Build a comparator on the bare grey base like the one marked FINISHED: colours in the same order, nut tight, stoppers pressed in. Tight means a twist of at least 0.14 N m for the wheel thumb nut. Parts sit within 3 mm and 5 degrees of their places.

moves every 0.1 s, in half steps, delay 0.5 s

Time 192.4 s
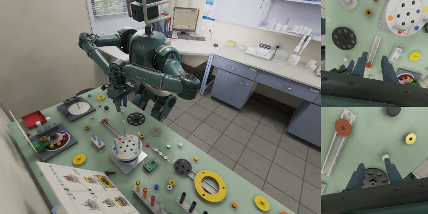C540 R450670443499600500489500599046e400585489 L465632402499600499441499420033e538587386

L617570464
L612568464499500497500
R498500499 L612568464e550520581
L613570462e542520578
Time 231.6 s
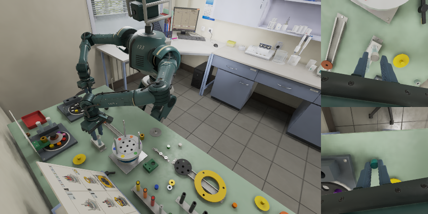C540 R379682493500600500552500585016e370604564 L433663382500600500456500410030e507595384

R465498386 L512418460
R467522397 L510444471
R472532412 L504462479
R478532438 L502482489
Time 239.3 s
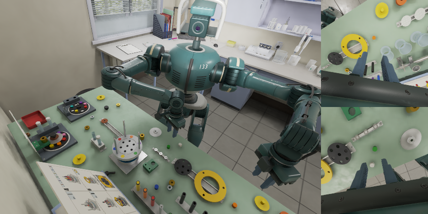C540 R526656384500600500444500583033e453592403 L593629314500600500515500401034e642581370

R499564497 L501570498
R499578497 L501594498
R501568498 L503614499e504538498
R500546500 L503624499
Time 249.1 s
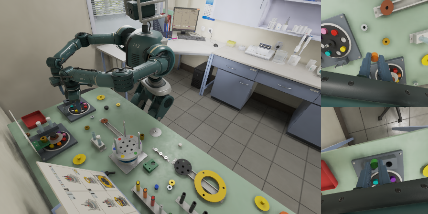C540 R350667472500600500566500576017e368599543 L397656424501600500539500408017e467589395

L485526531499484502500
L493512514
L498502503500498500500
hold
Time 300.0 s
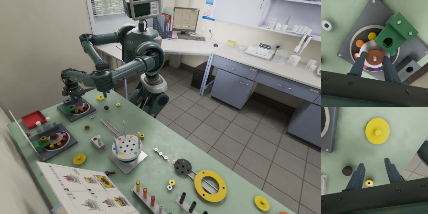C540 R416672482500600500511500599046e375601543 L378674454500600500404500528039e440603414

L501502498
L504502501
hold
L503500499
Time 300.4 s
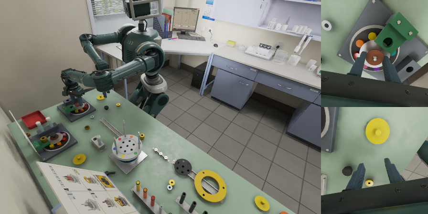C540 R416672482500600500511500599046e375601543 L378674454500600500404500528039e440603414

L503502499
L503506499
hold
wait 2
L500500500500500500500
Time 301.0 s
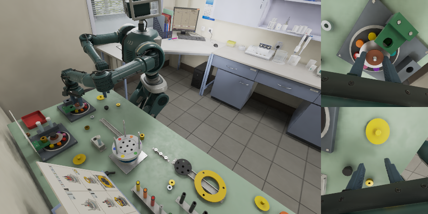C540 R416672482500600500511500599046e375601543 L378674454500600500404500528039e440604414

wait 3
L500500500500500500514
L500500500500500500511
hold
hold
L500492500
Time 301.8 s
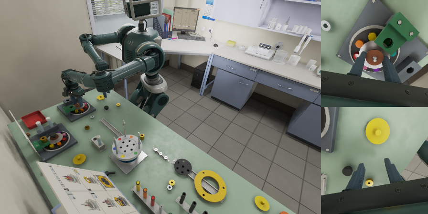C540 R416672482500600500511500599046e375601542 L378675454500600500404500528039e440604414

L503474499
R501500496 L507458493501500498485
R504498483 L517452478
R509496465 L532454459500500500500
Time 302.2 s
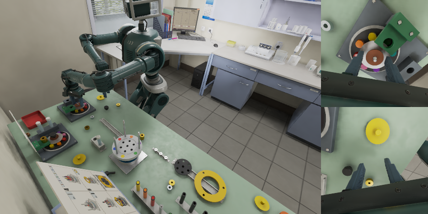C540 R416672481500600500511500599046e375601542 L378675454500600500404500528050e440604414

R511498443 L551462433
R516502429 L567468412e583476442
R516512424 L576472402
R513520432 L579476401
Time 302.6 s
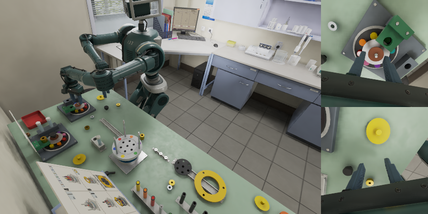C540 R416672481500600500511500599046e375601542 L379668452500600500404500528037e441602413

R510518452 L580482400
R506512473 L580488397
R500506488 L580492397
L580498400e596496492
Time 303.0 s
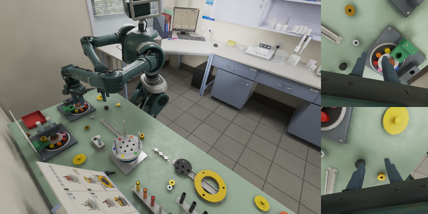C540 R419672468500600500511500599046e381602533 L391660436500600500404500528035e454597403

R500500500 L581504398499500497500e591498495
L577508400e580502502
L571512410
L558514426
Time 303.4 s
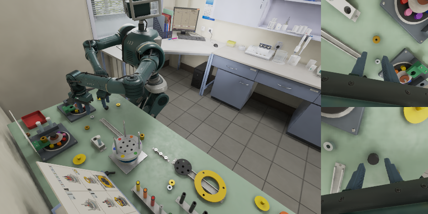C540 R421675458500600500511500599046e387605524 L409656413500600500404499528035e478595394

L541512448
L525506469
L512502486
hold
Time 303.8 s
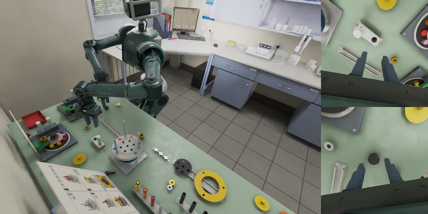C540 R421675458500600500511500599046e388605524 L426657391500600501404500528035e499595393

hold
R498514499 L497524505
R496528499 L494546506
R496530499 L496548502
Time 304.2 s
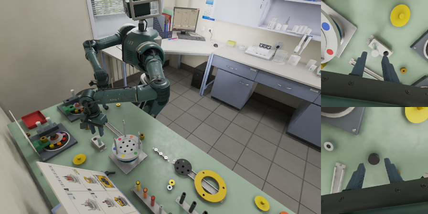C540 R421675458500600500511500599046e388605524 L434659381500600501404500528035e507596394

R498524499500500500460 L499536502498500499465
R500514500500500500460 L500520500
R500506500500500500460 L500508500499500502500
R500502500500500500464
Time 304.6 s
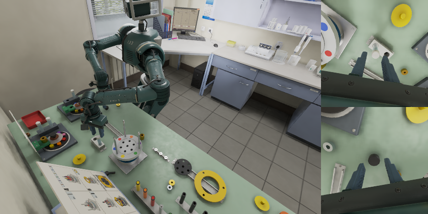C540 R421677458500600500511500599046e388606524 L434663382500600500404500528035e507597394

hold
hold
hold
hold
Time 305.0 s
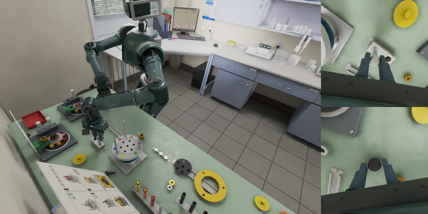C540 R420682458500600500511500599032e388609524 L433669382501600500404501528019e505598393

R500490500 L498474499
R499474504 L496450502
R503452521 L487444513
R509440542 L471450529502500501500
R513450568e482480517 L450462554e458488494
R516470585e464476548 L431476572e435486493
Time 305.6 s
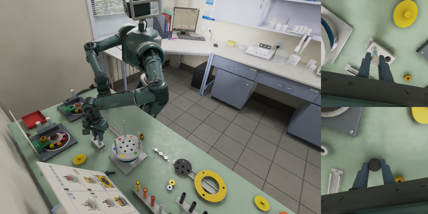C540 R420682458500600500511500599028e388609524 L433669382501600500404501528019e505598393

R513488578 L418482585
R510500554 L415484590
R505502525 L412486593
L411490592
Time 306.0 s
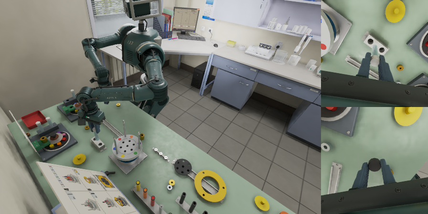C540 R421671465500600500511500599028e385603527 L429657386500600500404500528019e504597393

R499500502 L414494592e401490523
L412494593e397490533
L411492592e395492543
L412492593e399496551
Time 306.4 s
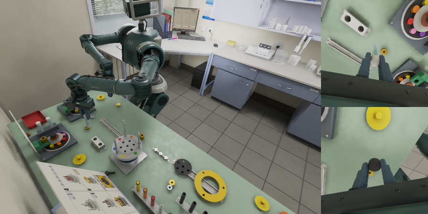C540 R424669479500600499511501599028e378600536 L411653406501600500404501528019e487594393

L412490593e403496561
L414492592e406498570
L414500592501500503500e413500577
L415510590
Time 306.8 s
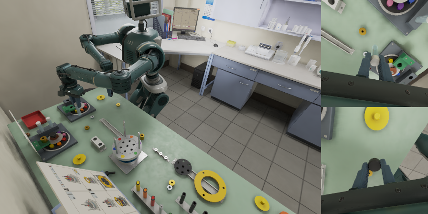C540 R424669479500600500511500599028e378600537 L392651426501600500404501528019e464593398

L425524578
L438536565499500502500
L454532544
L471522526
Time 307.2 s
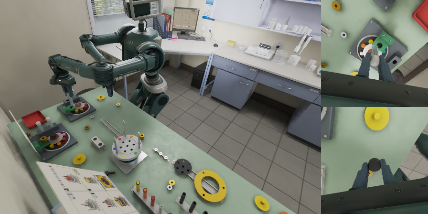C540 R424669479500600500511500599028e378600537 L373650447501600500404501528019e442592412

L487512513
L496504502
hold
hold
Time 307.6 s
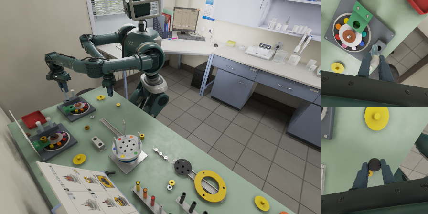C540 R424669479500600500511500599028e378600537 L358656464501600500404501528019e426596431

hold
hold
L503502499
L504504498
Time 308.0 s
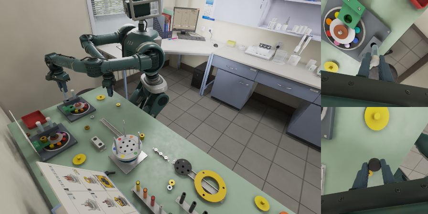C540 R424669479500600500511500599028e378600537 L355658466500600500404500528019e423598437

L505506496
L504506498
L503508499
L500512500
L500512500
L500512500
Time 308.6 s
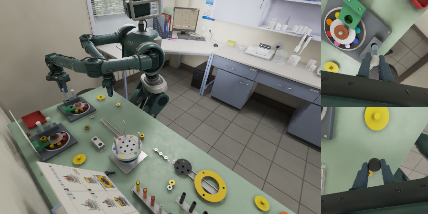C540 R424669479500600500511500599028e378600537 L355658466500600500404500528019e424598436

L500510500
L500510500
L500512500
L500512500
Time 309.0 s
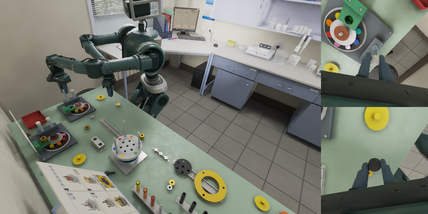C540 R424669479500600500511500599028e378600537 L356660466500600500404500528019e424599435

L500510500
L500510500
L500512500
L500510500
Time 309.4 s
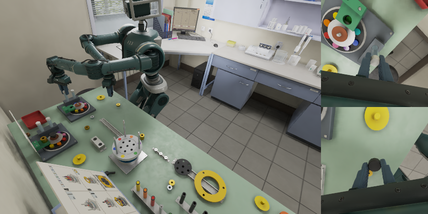C540 R424669479500600500511500599028e378600537 L356663466500600500404500528019e424600435

hold
hold
L500502500500500500514
L500502500500500500511
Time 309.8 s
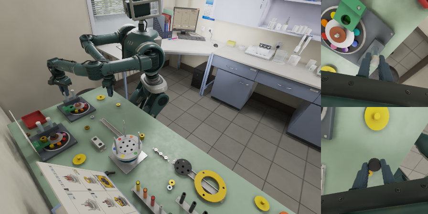C540 R424669479500600500511500599028e378600537 L356665466500600500404500528019e424601436

hold
hold
L500486500e497484501
L500458500
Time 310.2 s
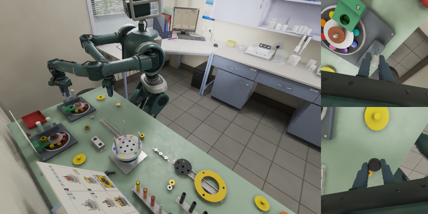C540 R424669479500600500511500599028e378600537 L356666466500600500404500528019e424602436

L506444494500500500513
L519450479
R498500499500494500500 L540462461
R495498497500484500500 L563476441
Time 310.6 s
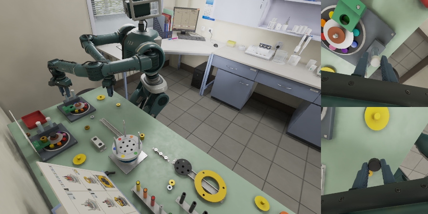C540 R424669479500600500511500599028e378600537 L356666466500600500404500528030e424602436

R488494492500468500500 L584486426e572484408
R480490487500448500500 L599490422
R475488484499432502500 L607492424
R472488484499420502500 L611494429501500498500
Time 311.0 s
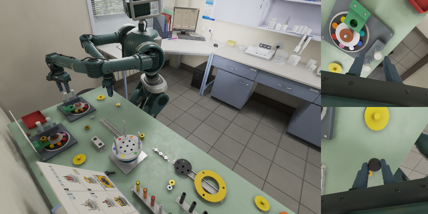C540 R424669479500600500510500599028e378600537 L359655462500600500404500528043e425596432

R468488484499414502500 L615496434
R467490481500414500500 L616498440e617498445
R467490481500412500500 L621498443e621496458
R469490482499414502500 L621502448e629500467
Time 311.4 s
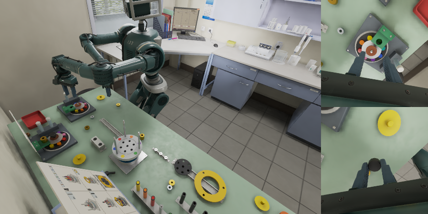C540 R421667477500600500479500598028e378599537 L378652446499600500404500528043e441593413

R469492482499412502500 L624504450
R469494482500412500500 L624506452
R469494482500412500500 L624508452
R469494482499412502500 L625510455
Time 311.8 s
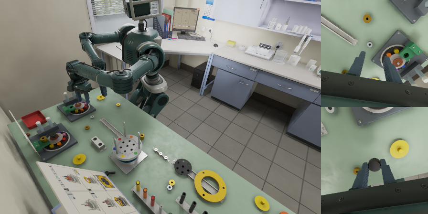C540 R414665473500600500424500565028e377597538 L403651432499600500404499528043e466593397

R469496482499414502500 L625512455
R469498482500414500500 L625514455
R469498482500412500500 L625512455
R469498482499412502500 L626508454e624514588
